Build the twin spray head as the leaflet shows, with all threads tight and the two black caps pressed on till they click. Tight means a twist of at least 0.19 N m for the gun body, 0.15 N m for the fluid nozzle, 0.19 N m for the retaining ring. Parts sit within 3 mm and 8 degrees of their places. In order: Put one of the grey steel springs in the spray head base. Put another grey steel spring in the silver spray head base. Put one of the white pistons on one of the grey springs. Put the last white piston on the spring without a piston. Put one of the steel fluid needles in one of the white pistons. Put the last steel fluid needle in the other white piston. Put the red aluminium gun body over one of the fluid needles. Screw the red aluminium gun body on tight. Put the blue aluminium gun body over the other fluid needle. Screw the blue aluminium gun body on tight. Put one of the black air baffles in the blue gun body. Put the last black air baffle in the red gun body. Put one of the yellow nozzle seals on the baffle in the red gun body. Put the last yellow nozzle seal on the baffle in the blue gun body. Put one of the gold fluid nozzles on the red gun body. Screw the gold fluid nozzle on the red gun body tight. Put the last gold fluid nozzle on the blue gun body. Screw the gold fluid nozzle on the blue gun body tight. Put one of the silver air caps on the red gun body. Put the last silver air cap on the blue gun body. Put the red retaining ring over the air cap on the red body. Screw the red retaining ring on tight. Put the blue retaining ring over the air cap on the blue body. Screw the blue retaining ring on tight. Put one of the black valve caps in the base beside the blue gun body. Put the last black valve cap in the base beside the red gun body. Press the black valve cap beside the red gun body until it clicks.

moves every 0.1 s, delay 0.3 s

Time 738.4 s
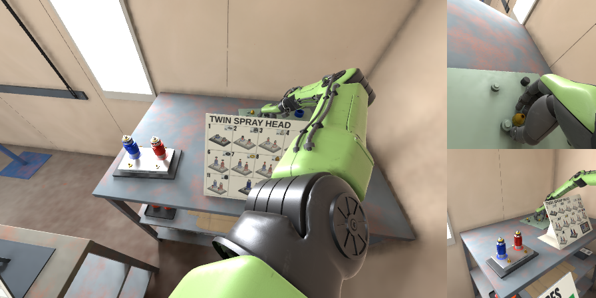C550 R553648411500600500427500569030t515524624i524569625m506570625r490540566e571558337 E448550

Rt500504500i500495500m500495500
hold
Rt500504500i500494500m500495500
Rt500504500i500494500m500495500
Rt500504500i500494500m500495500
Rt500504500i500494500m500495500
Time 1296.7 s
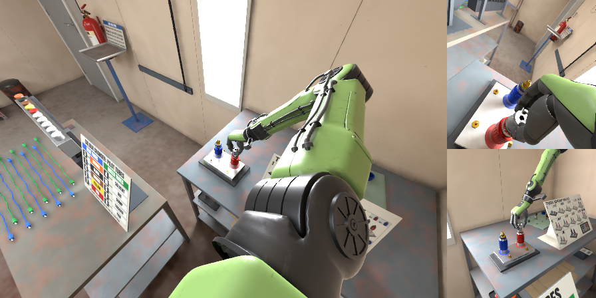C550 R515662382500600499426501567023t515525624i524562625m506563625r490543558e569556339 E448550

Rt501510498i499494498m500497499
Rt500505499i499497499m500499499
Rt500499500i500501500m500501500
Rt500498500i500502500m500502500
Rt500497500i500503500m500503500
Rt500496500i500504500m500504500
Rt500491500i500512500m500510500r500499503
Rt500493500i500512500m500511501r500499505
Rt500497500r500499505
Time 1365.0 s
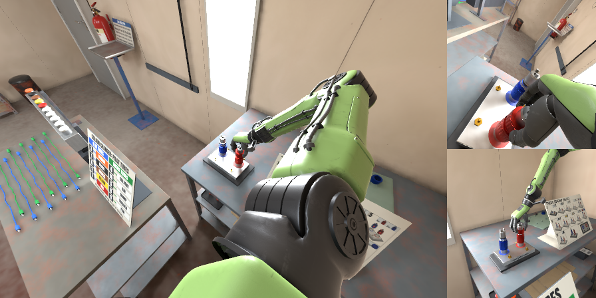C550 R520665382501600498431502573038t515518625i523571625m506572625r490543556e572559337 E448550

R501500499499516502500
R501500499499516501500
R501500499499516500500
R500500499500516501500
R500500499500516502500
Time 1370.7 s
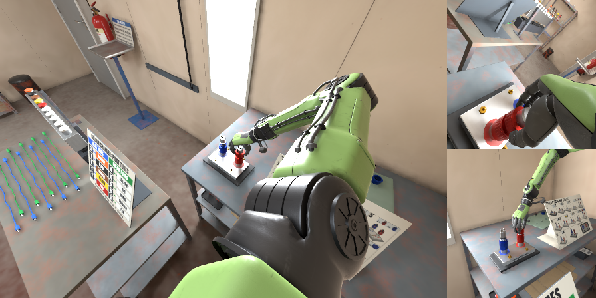C550 R521665381503599510405500533040t515517624i524571626m507573625r490540566e573560336 E448550

Rr500500497
R500500500498506501500t500508499r500500497
R501501501495512502500t500509499i500495499
R501501501494516502500t501510499m499493498r500500497
R501501501495516502500
R501502501495516502500t502512498i499495499m499492498r500501497
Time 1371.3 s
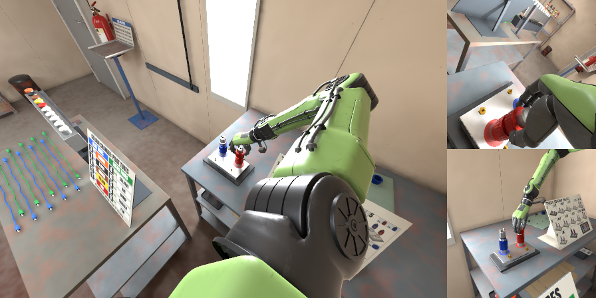C550 R521665381503600508407499538039t515518624i524571625m507572626r490540561e573560336 E448550

R501502500495516502500
R501503500496517501500r500501498
R501503500498517500500r500501499
R500503499500516499500
R500503499502516498500i499495499r500501499
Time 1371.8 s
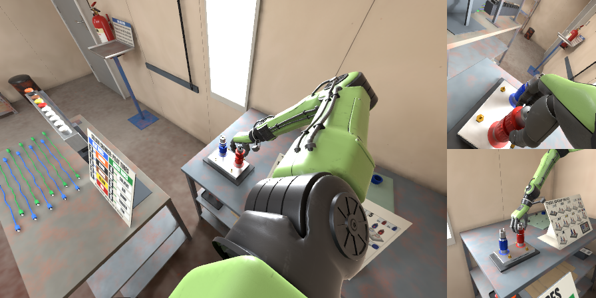C550 R521665382500600499421501562038t515518624i524571625m506572626r490541557e572560337 E448550

R501502499502516498500
R501501498501516500500
R501500499499516501500
R502500499498516502500
R501500499499516501500
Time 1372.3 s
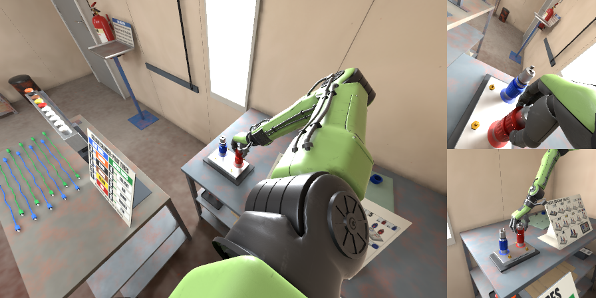C550 R520665383502600500440501580038t514518624i524570625m506572626r490542556e571558338 E448550

R500500499500516500500
R500501498500516501500
R500501498500516503500
R501500498500516506500
R502500498500515507500
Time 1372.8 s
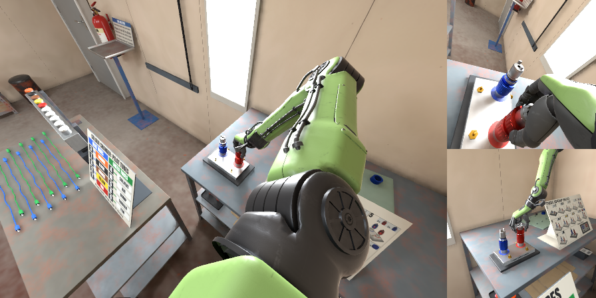C550 R521665382500600499468501595038t515518624i524571625m506572626r490543556e564554342 E448550

R502500499499510506500
Rt501508499i499495499m500494498
R500500498t500503500i500498500m500498500
Rt499499500i500501500m500501500
Rt500498500i500502500m500502500
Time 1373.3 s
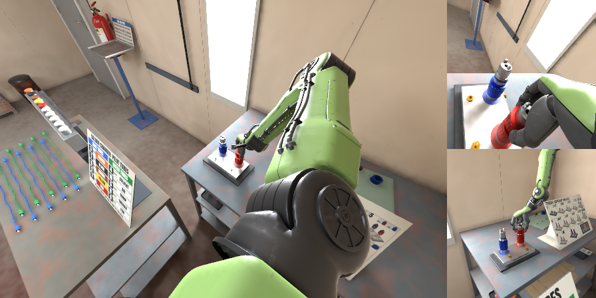C550 R521665382490600500490499600038t515519624i524571625m506572626r490543556e560553344 E448550

Rt500496500i500503500m500503500
Rt500495500i500504500m500503500
Rt500491500i500512500m500512499r500499504
Rt500494500i500510500m500509499r500499505
Ri500506500r500499505
Rm501500500r500499506
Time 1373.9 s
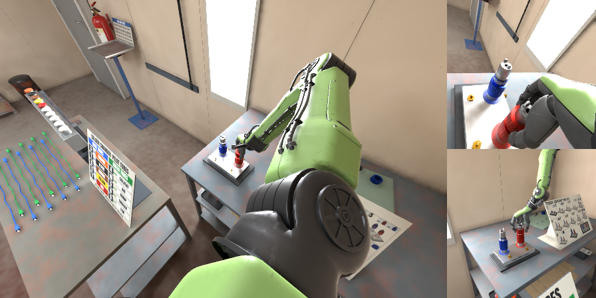C550 R521665382490599499491500600046t515515624i524576626m506577626r490543556e560553344 E448550

R500500500500499499500r500499505
R499500500501494496500
R498500500501488493500
R498500500500484493500r500500501
R499500500500484495500
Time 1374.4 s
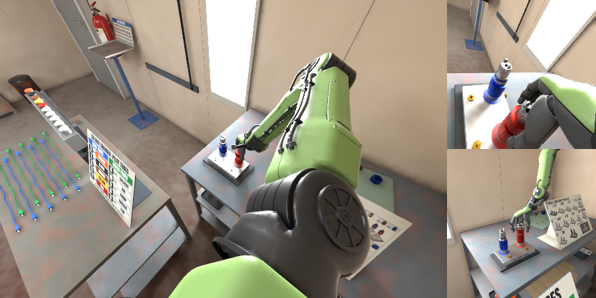C550 R521665382490600499490500600061t515509624i524585626m506585625r490540564e560553344 E448550

R500500500500484498500
R500500499500484500500
R500500499501484500500
R500501499501484499500
R499502500501484498500
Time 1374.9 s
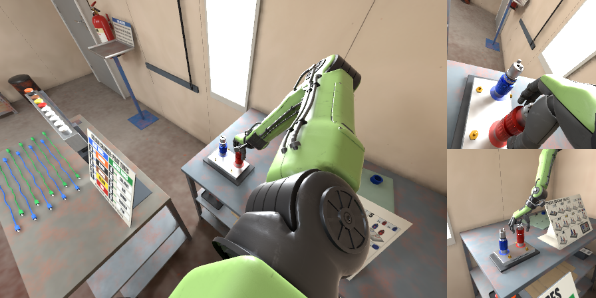C550 R521665382500600499466501594061t515509624i524585626m507585625r490540566e564554342 E448550

R499501500500484499500
R500500500498484501500
R501499501497485502500
R501499501499485502500
R500499500501484501500
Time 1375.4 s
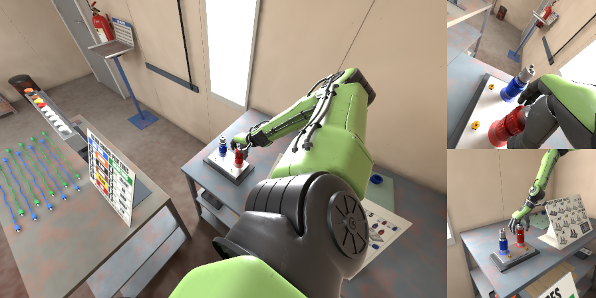C550 R521666382502600500440501580061t515509624i524585626m507585625r490540566e571558337 E448550

R500499499503484499500
R499498498504484498500
R499498498504484498500
R499498498505485498500
R500498499506485498500
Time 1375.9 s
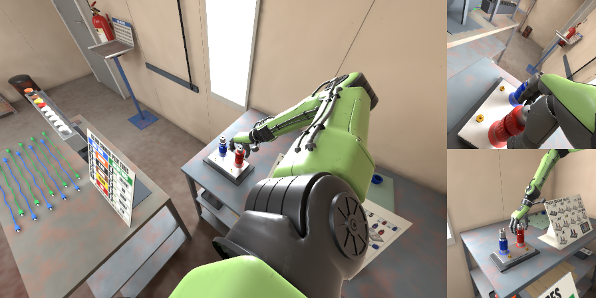C550 R521665382501600500420501560061t515509624i524585626m507585625r490540566e573560336 E448550

R500498499505485498500
R500499499503490498500
hold
hold
hold
